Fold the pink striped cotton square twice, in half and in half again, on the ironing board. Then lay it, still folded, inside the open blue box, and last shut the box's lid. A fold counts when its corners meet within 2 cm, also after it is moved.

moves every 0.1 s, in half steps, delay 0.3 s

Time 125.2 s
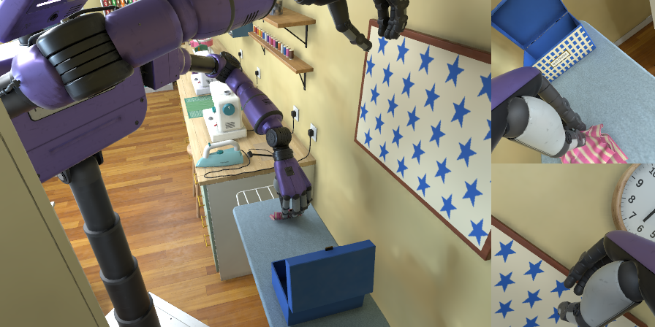C533 R584557491551585512583447520031t526554718i537610719m507610719r478611713l452614691e423534398 L529749533501600502473498596000t525433719i537411720m507413719r478412713l452408691e463621658

hold
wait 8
L498480506496500498500
L497460508492500497500
L499444508490500497500
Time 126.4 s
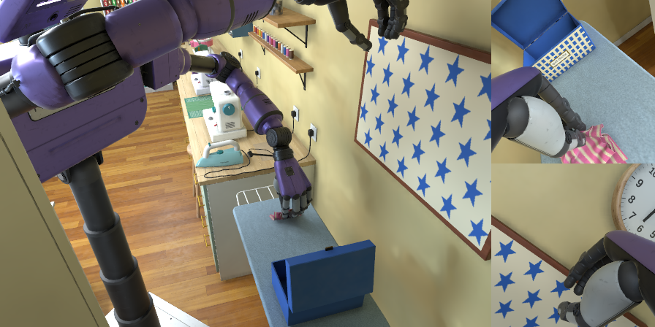C533 R584557491551585512583447520031t526554718i537610719m507610719r478611713l452614691e423534398 L529749533501600502473498596000t525433719i537411720m507413719r478412713l452408691e463621658

L498442506490500497500
L504440494488500497500
L509448481488500497500
L510456473488500499500
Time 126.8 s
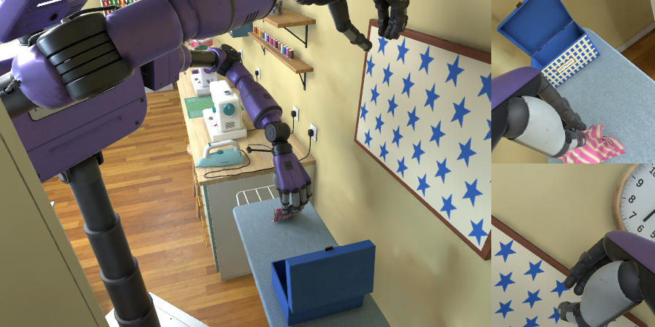C533 R584557491551585512583447520031t526554718i537610719m507610719r478611713l452614691e423534398 L529740533504600495473506596000t525433719i537411720m507413719r478412713l452408691e465607662

L510462471488500499500
L508468473490500499500
L506476479492500499500
L503484490494500498500
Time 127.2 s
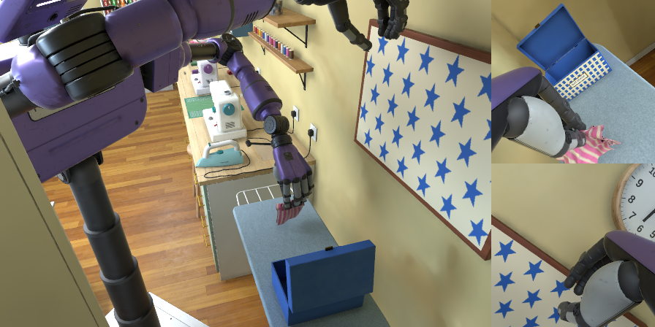C533 R584557491551585512583447520031t526554718i537610719m507610719r478611713l452614691e423534398 L532729526507599485474516595000t525433719i537411720m507413719r478412713l452408691e466602662

hold
hold
hold
hold
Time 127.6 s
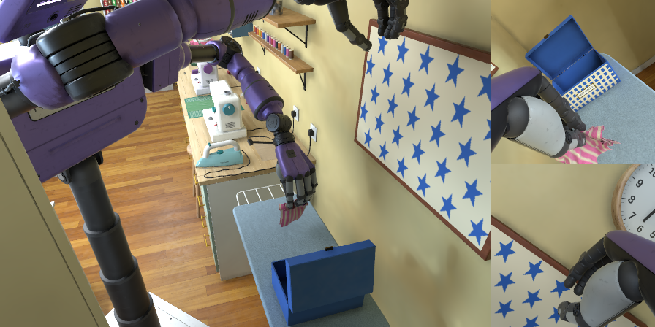C533 R584557491551585512583447520031t526554718i537610719m507610719r478611713l452614691e423534398 L533725521507598481475521594000t525433718i537411720m507413719r478412713l452408691e466605662

hold
hold
hold
L495508510512500503500
